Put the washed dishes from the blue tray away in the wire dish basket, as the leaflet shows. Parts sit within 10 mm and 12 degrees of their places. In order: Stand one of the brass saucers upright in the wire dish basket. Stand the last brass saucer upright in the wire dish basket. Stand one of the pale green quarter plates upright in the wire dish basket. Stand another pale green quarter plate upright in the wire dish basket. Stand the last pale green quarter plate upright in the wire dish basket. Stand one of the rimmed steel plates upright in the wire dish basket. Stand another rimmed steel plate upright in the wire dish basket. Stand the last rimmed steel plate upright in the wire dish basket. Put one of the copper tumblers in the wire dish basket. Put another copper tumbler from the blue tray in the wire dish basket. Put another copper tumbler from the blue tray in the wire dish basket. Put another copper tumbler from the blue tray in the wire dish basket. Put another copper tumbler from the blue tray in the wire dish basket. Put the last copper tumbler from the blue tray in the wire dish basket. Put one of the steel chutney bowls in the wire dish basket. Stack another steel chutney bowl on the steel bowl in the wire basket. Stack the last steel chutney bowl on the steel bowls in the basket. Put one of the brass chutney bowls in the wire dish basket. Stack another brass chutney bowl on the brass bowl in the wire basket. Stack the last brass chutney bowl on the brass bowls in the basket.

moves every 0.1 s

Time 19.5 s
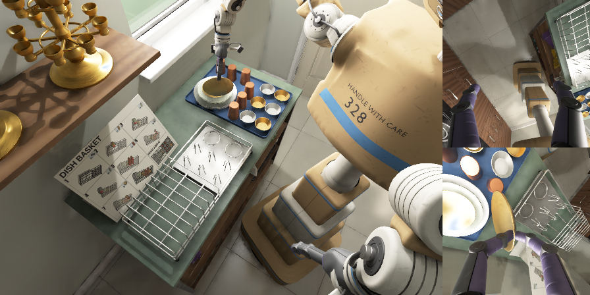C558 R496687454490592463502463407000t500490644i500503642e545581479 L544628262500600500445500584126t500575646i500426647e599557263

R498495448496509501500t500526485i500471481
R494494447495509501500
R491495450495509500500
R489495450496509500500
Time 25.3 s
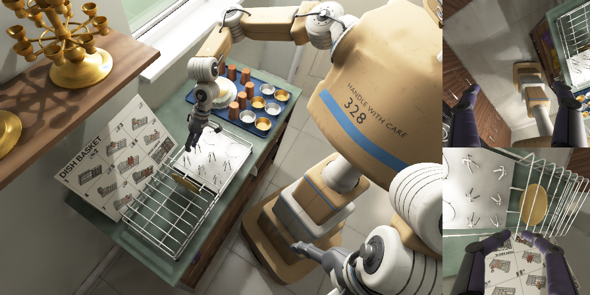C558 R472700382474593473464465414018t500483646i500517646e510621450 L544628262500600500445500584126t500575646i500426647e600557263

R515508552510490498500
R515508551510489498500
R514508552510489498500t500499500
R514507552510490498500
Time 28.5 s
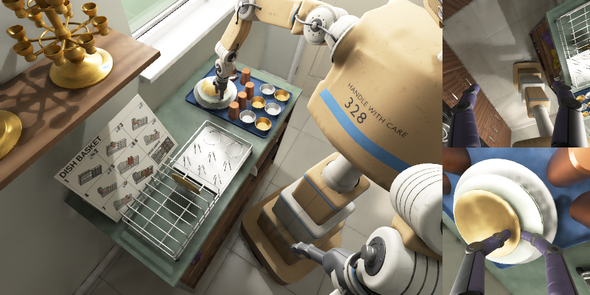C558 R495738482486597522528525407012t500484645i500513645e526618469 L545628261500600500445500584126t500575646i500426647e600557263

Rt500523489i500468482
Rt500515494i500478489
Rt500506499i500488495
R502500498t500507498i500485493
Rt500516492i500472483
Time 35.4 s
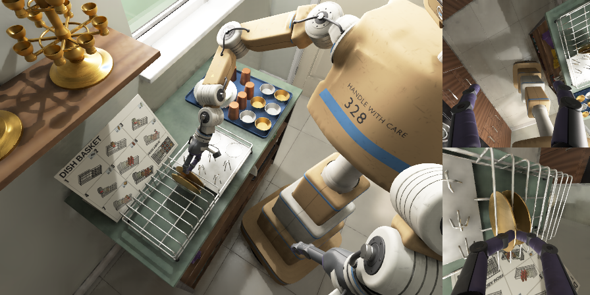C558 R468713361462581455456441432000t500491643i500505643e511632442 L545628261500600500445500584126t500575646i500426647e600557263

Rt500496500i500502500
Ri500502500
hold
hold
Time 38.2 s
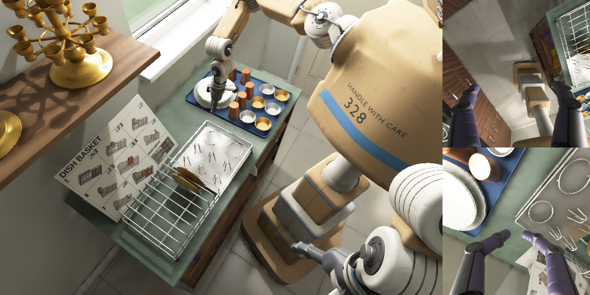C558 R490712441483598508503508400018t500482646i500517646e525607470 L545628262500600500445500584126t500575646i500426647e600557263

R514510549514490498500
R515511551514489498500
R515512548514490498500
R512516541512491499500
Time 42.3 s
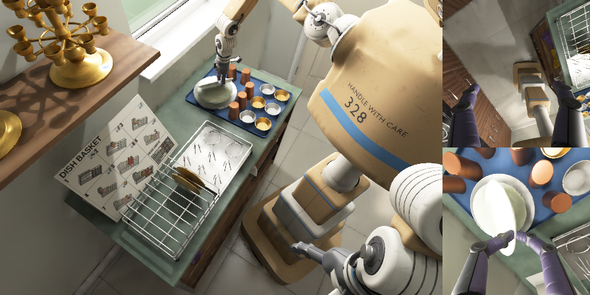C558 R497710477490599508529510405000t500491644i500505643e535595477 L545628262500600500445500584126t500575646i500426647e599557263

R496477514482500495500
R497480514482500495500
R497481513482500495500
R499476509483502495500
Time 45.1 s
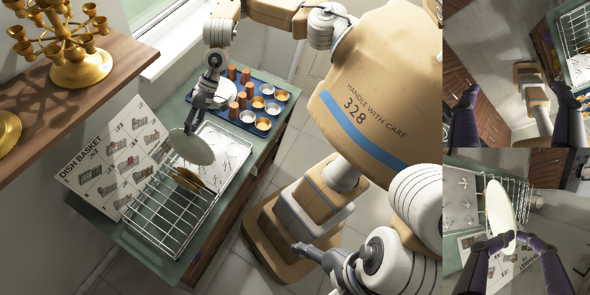C558 R472664368462577449463437432000t500492644i500505643e513607459 L544628261500600500445500584126t500575646i500426647e600557263

R475495453498504501500t500526483i500469480e472513455
R475497454498503501500e477511453
R473498454499502501500e479506451
R473499456499502501500
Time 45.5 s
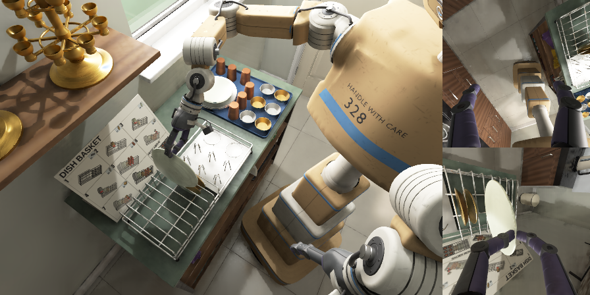C558 R460664348460576449460435435000t500492644i500505644e503611439 L544628261500600500445500584126t500575646i500426647e600557263

R474500458499502501500
R480508467
R487517478500501501500
R494518490
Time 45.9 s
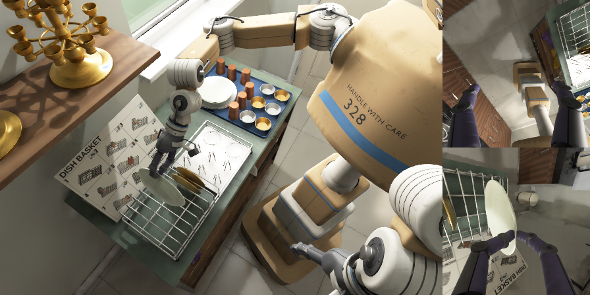C558 R452669335459576449458435436000t500492644i500505644e499614423 L544628261500600500445500584126t500575646i500426647e600557263

R498514497
R501508501
R502502501
hold
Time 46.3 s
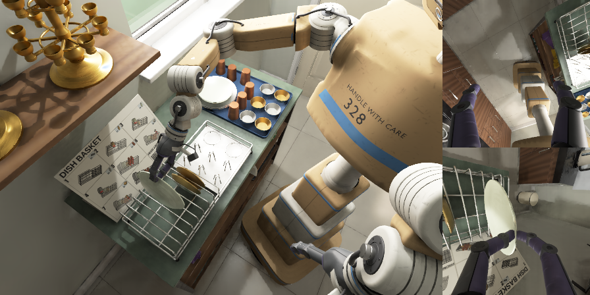C558 R451672334459576449459435436000t500492644i500505644e499616422 L544628262500600500445500584126t500575646i500426647e600557263

R502499500500501501500
hold
hold
hold
hold
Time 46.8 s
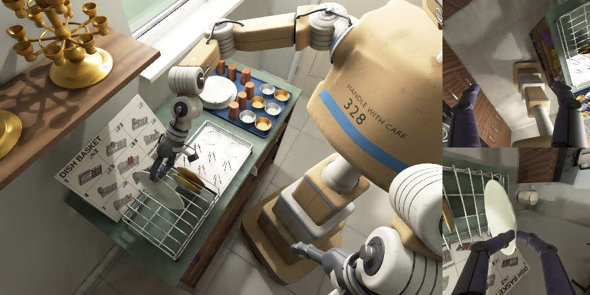C558 R451672334458575449459434437000t500492644i500505644e499616422 L544628261500600500445500584126t500575646i500426647e600557263

hold
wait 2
R504505505
R506512508
R505519506
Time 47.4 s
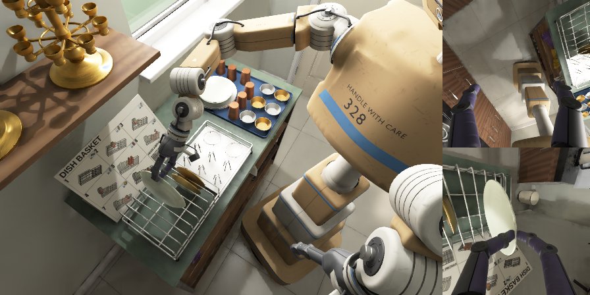C558 R452675336458575450459435437000t500492644i500505644e500618424 L544628261500600500445500584126t500575646i500426647e600557263

R503524501
R502528499
R501530498
R500531497
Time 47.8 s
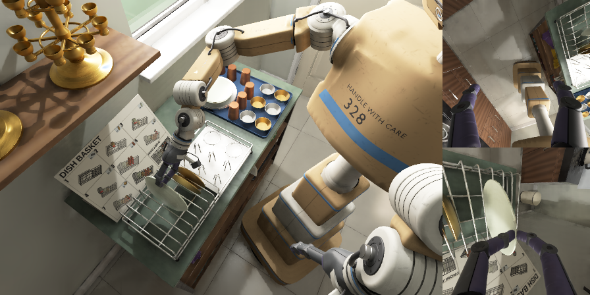C558 R452688336458576450459435437000t500492644i500505644e502624423 L544628261500600500445500584126t500575646i500426647e600557263

R499527496 L503499500
R499525494
R498521494e503508484
R499514495
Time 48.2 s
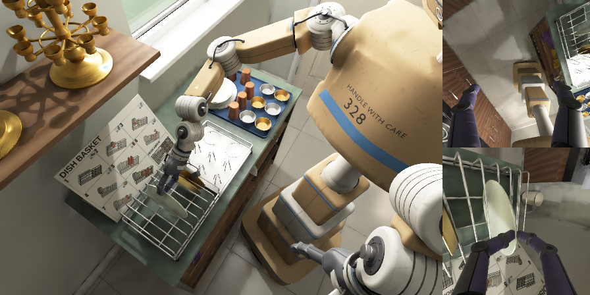C558 R451700334458576450459435436000t500492644i500506644e503630418 L544628261500600500445500584126t500575646i500426647e600557263

R500507496t500520488i500476486
R502503499t500507496i500491496
Rt500498500i500501500
R501501500t500496501i500502500
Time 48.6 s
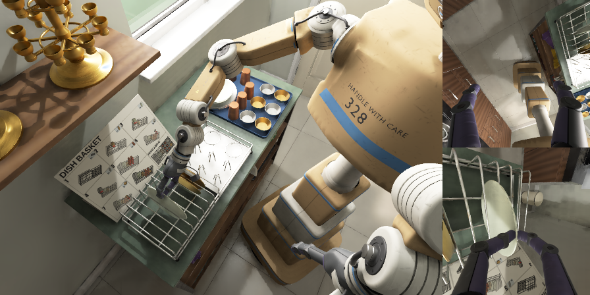C558 R450702333458575449459434437000t500492644i500507644e504630417 L545628261500600500445500584126t500575646i500426647e600557263

Rt500495501i500503500
hold
Rt500499500
Rt500498500i500504501
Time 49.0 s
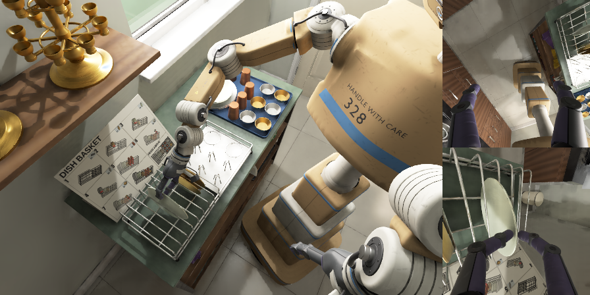C558 R450702333458575449459435437006t500487645i500510644e504631416 L544628261500600500445500584126t500575646i500426647e600557263

Rt500497501i500505502
Ri500505502
Rt500498501
Rt500498501i500502501
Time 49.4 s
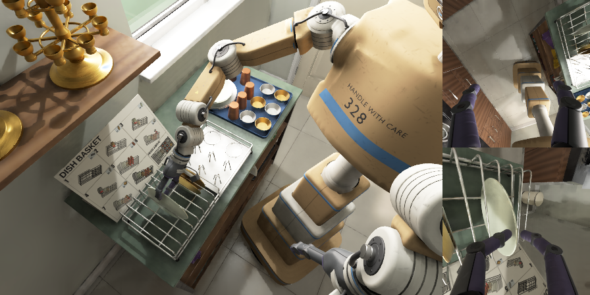C558 R450702333458575449459435437015t500484646i500515646e504631416 L544628261500600500445500584126t500575646i500426647e600557263

hold
R502496500i500502500
R504488502
R506478505t500499500
R508468509500499500500i500501500
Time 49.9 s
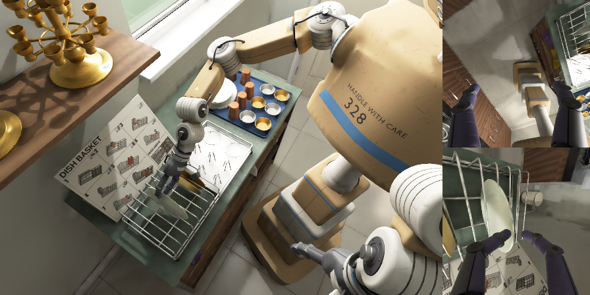C558 R451698334458575449459434437018t500483646i500517646e503629419 L544628261500600500445500584126t500575646i500426647e600557263

R511463513501498499500
R518474524505496499500
R524490535510494499500
R528502542512492498500
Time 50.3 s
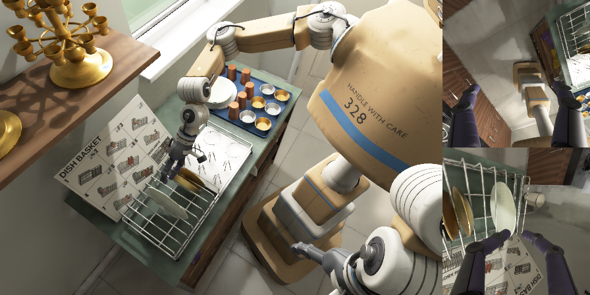C558 R458688344461579453462439430019t500482646i500517646e503623430 L544628261500600500445500584126t500575646i500426647e600557263

R529510544513491497500e503489523
R529513545513491497500
R529513545514491497500
R528513546514491497500
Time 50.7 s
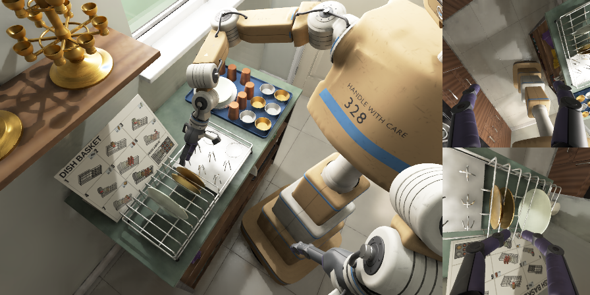C558 R470693364469588464471455416019t500482646i500517646e505619441 L544628261500600500445500584126t500575646i500426647e600557263

R524512546513491498500
R522513549513491498500
R520513550513491497500
R518511550512492497500
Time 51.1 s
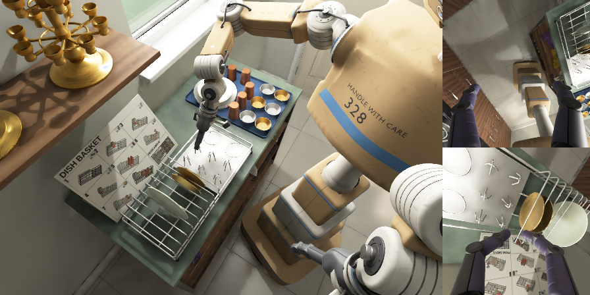C558 R479699385475594477481472406019t500482646i500517646e509616451 L545628261500600500445500584126t500575646i500426647e600557263

R516511550512492498500
R513511550511492499500
R511510551511493498500
R512510552512493498500
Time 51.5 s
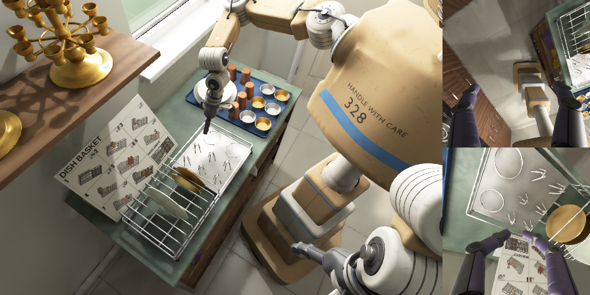C558 R484705407480597491492489401019t500482646i500517646e515613460 L545628261500600500445500584126t500575646i500426647e600557263

R512510551512492498500
R512511551511492499500
R512511551511493499500
R511510550511493499500
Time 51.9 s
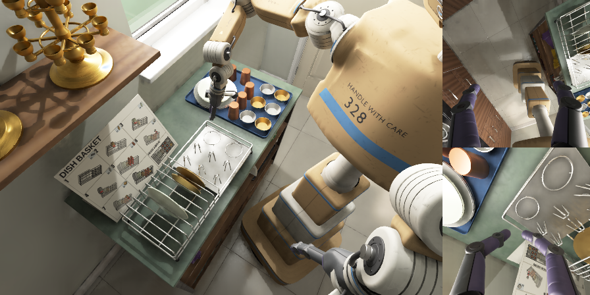C558 R489710430482598505504506400019t500482646i500517646e521609467 L545628261500600500445500584126t500575646i500426647e600557263

R512510550511492498500
R512510551511492498500
R511510550511493499500
R511512550512493499500
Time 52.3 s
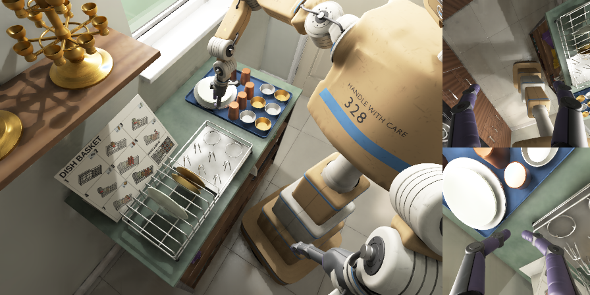C558 R493715453484597519515521404019t500482646i500517647e526607471 L545628261500600500445500584126t500575646i500426647e600557263

R512514548511493499500
R510517539509493499500
R508520528508495499500
R506518518506497500500
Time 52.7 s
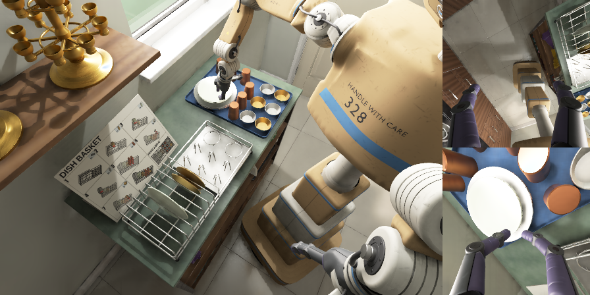C558 R497724471484594531525534410019t500482646i500517646e526609471 L545628262500600500445500584126t500575646i500426647e600557263

R503511510503498501500
R502505505
R502501501500499500500
hold
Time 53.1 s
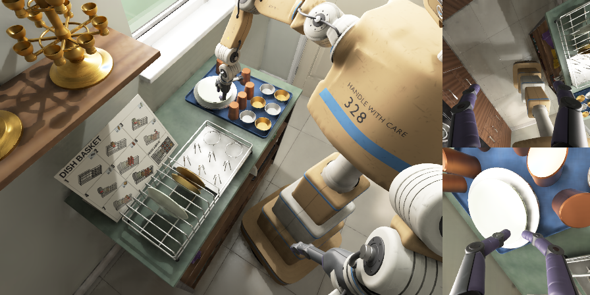C558 R498727474483593533527537411019t500482646i500517646e526611470 L544628261500600500445500584126t500575646i500426647e600557263

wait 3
R501498499
R500498499
hold
hold
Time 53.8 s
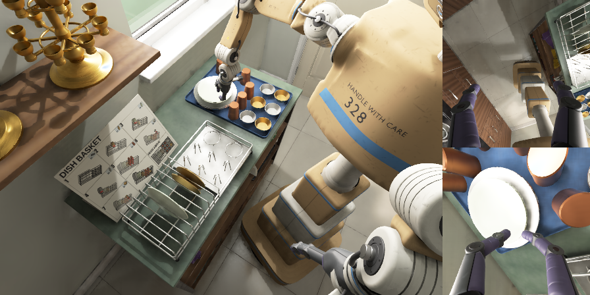C558 R497727473483593533527537411019t500482646i500517647e525611470 L545628261500600500445500584126t500575646i500426647e600557263

hold
R502510500
R503522500501501500500
R502524500e491520487
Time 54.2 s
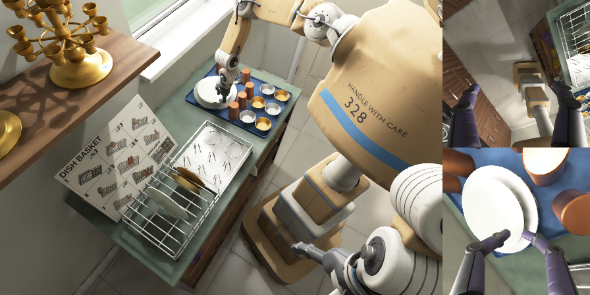C558 R498734474483593534527537411019t500482646i500517647e524615468 L545628261500600500445500584126t500575646i500426647e600557263

R502520500e492516488
R501514500500500501500
R502510500t500501500
R502507499t500506498i500492498
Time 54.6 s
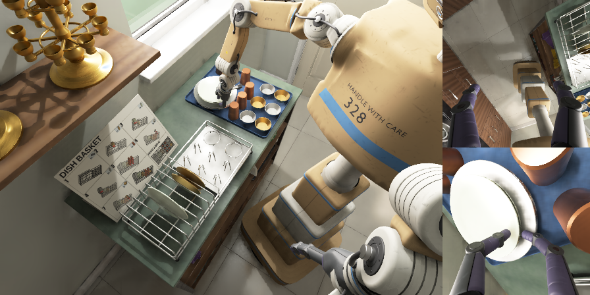C558 R498740474483592534526538411018t500483646i500517646e522621464 L545628261500600500445500584126t500575646i500426647e600557263

R502504499t500503500i500497500
R502502499t500507498i500490497
Rt500512495i500483493
Rt500498501i500504502
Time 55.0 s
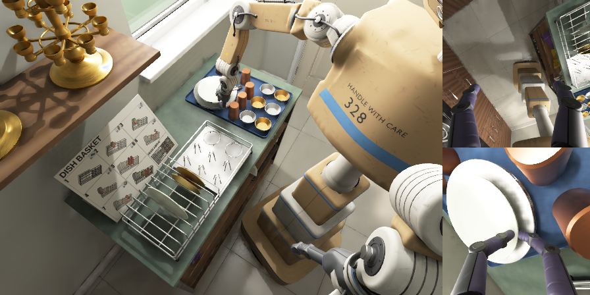C558 R498742473483592534526538411002t500490644i500509644e522623464 L545628261500600500445500584126t500575646i500426647e600557263

Rt500501500i500498500
Rt500512495i500482491
Rt500524487i500467479
Rt500526484i500464475
Rt500525485i500464475
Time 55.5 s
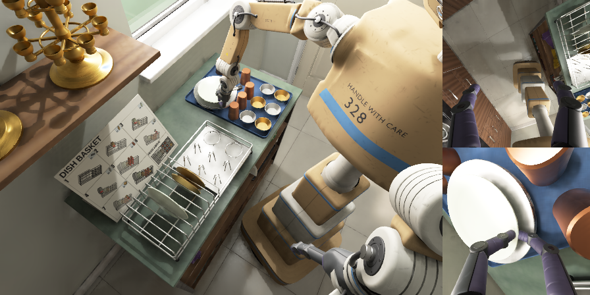C558 R498741474483592534526538411000t500492643i500508644e522623464 L545628261500600500445500584126t500575646i500426647e599557263

hold
hold
R501492499
R501484499
R501481500499500500500
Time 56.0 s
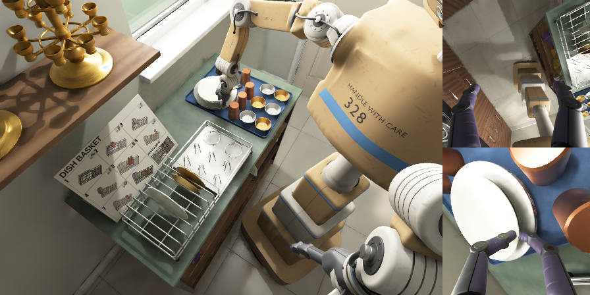C558 R498739473483592534526538411000t500493643i500507644e522620465 L544628262500600500445500584126t500575646i500426647e599557263

R501479500
R501473500497500499500
R501467501495500498500
R501463503493500498500
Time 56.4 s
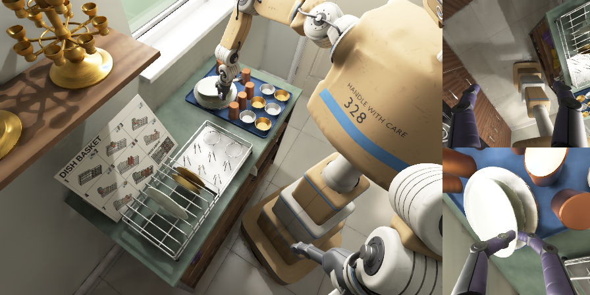C558 R498728474484594530527534410000t500492644i500506644e526611471 L544628261500600500445500584126t500575646i500426647e600557263

R500462506490500497500
R499465510487500496500
R498469512484500495500i500468477
R497472513483500495500
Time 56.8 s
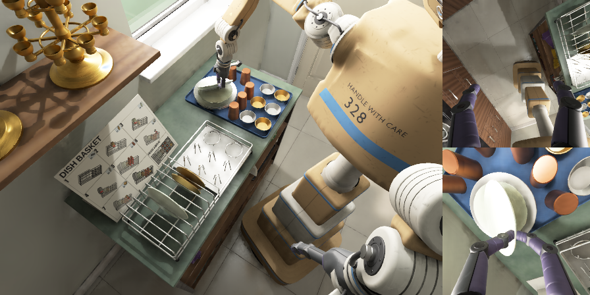C558 R497713477489599513528515405000t500491644i500505643e535598477 L545628261500600500445500584126t500575646i500426647e599557263

R497475513483500495500
R497479513482500495500
R497482513482500495500
R498480511483501495500t500525485i500469479
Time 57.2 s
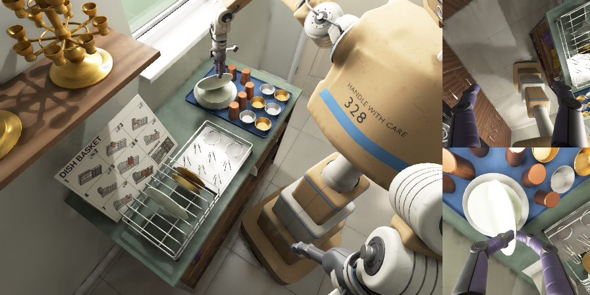C558 R495705482497599486528488405000t500491644i500505643e537595478 L545628261500600500445500584126t500575646i500426647e599557263

R499475507484502496500
R501464497487505498500
R504454485491509500500
R507453475494510501500e528477509
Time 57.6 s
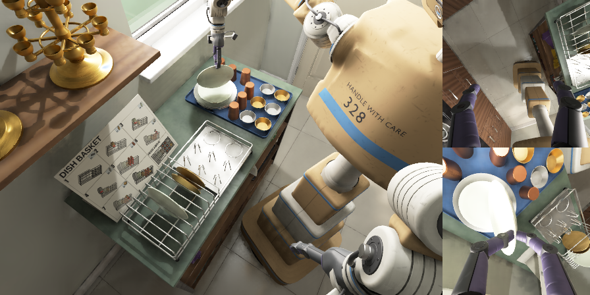C558 R495690481498595468520469407000t500491644i500505643e540590479 L544628262500600500445500584126t500575646i500426647e600557263

R509457469494510500500e529482508
R510468461494509500500
R511479454495508500500
R510487450495508500500
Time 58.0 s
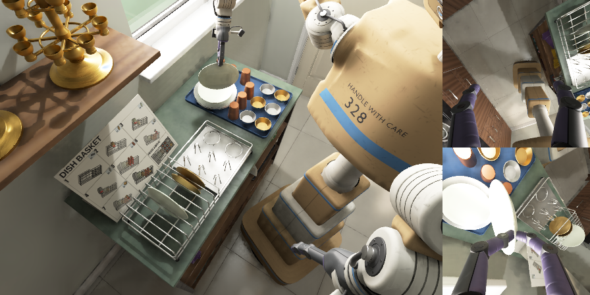C558 R498676465492592462508463407000t500491644i500505643e554584483 L545628261500600500445500584126t500575646i500426647e599557263

R509492447495508500500
R506493447495508501500
R502492447495508501500
R496492448495509501500
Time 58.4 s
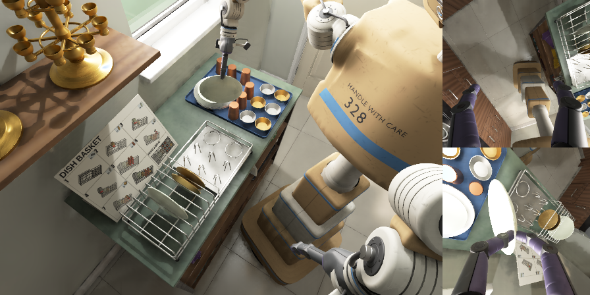C558 R500673442486590458497457410000t500491644i500505643e559586484 L545628261500600500445500584126t500575646i500426647e599557263

R491492448494509501500
R487491450494509501500
R485491450494509501500
R484491452495510501500
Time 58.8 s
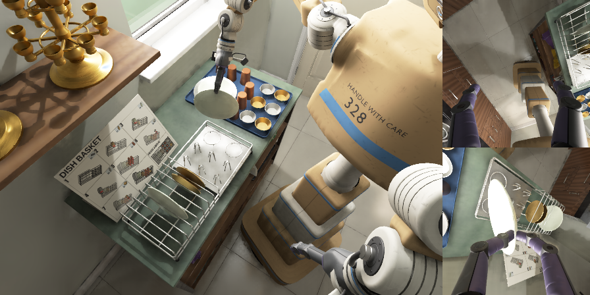C558 R494671420479586454485450414000t500491644i500505643e551591483 L544628261500600500445500584126t500575646i500426647e599557263

R484491450494510501500
R485491451494509501500
R485491451495509502500
R485491451495510502500t500526484i500470480
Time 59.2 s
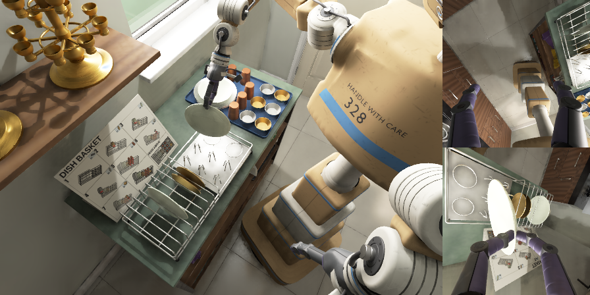C558 R486667398472582451474444421000t500491644i500505643e535597478 L544628261500600500445500584126t500575646i500426647e599557263

R484491450495510501500
R483492452495509501500
R481492451496508501500
R479494452497507501500e462513459
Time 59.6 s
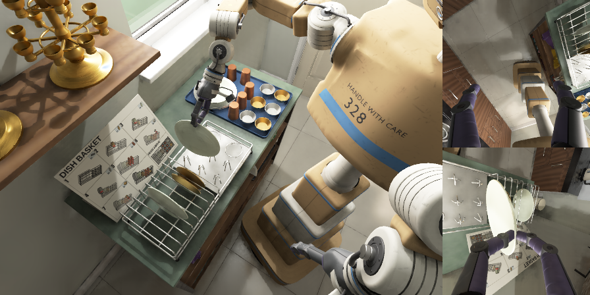C558 R477665377464579449464438430000t500492644i500505643e518605464 L544628261500600500445500584126t500575646i500426647e600557263

R478495454497505501500e468509459
R476496454498504501500e471508457
R476498457499504501500e475506456
R475498457498503502500
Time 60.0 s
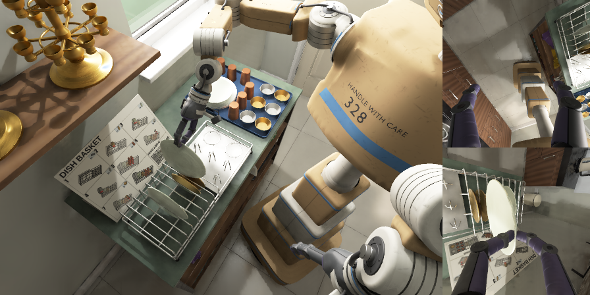C558 R466664357461577449460436434000t500492644i500505643e505608445 L544628261500600500445500584126t500575646i500426647e600556263

R475501459499502502500
R480509468499502501500
R487517479
R495518490
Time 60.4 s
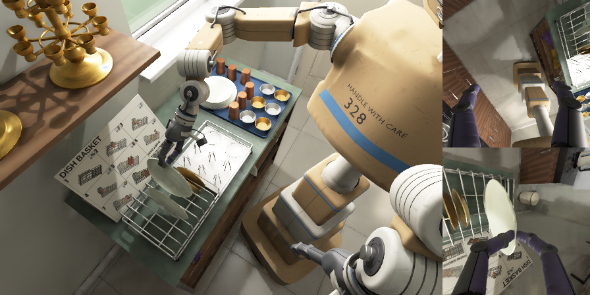C558 R457668342459576449458435436000t500492644i500505643e500612431 L544628261500600500445500584126t500575646i500426647e600557263

R500513498
R501507502
hold
R502499500
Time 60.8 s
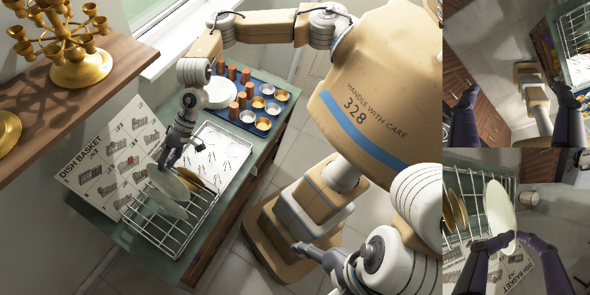C558 R456672342459576449459435437000t500492644i500505643e500614430 L544628262500600500445500584126t500575646i500426647e600557263

hold
hold
hold
hold
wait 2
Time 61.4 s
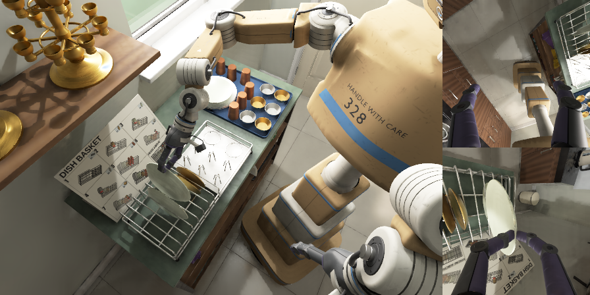C558 R456672342458576449459435437000t500492644i500505643e501614430 L544628261500600500445500584126t500575646i500426647e600557263

R503498500
hold
hold
hold
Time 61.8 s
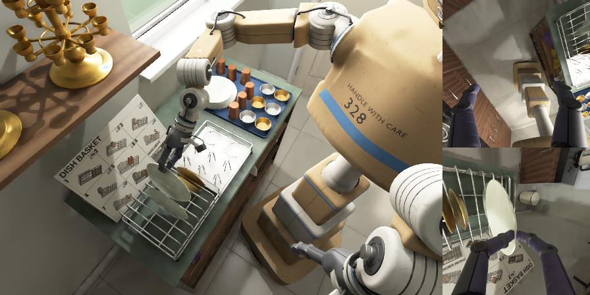C558 R456672342458576449459435437000t500492644i500505643e501614430 L544628261500600500445500584126t500575646i500426647e600557263

R501499500502500499500
R500502500504500497500
R501508499505500497500
R501515499504500498500t500526483i500470481
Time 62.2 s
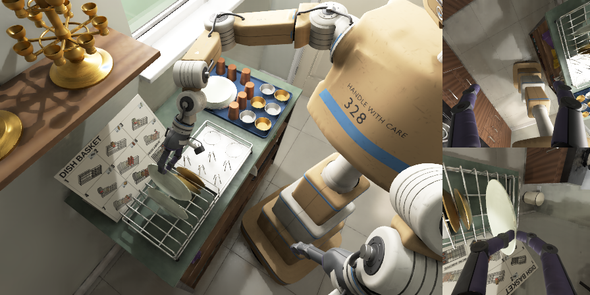C558 R456675342461580453457440433000t500492644i500505643e500614427 L544628261500600500445500584126t500575646i500426647e600557263

R501520500
R502523501501501500500
R503527501
R502530499500500500500
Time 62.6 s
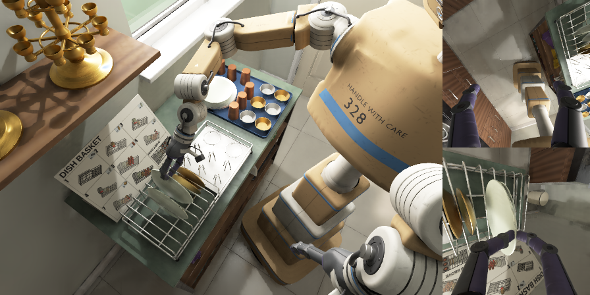C558 R456687342462581455455441432000t500492644i500505643e501619425 L544628262500600500445500584126t500575646i500426647e600557263

R501528498
R500524497e502510491
R500521496
R500519496
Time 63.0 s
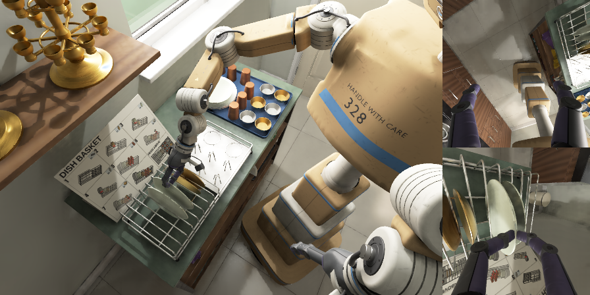C558 R455699341462581455455441432000t500492644i500505643e502624422 L544628261500600500445500584126t500575646i500426647e600556263

R500514497
R501507499t500520488i500476486
R501501500t500507497i500491497
R502500500t500499500i500501500
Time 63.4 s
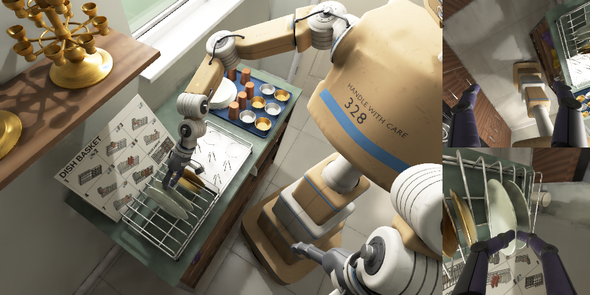C558 R454702340462580455456441433000t500491644i500506644e502626421 L545628261500600500445500584126t500575646i500426647e600556263

Rt500497500i500503500
Rt500496500i500503500
hold
Rt500499500
hold
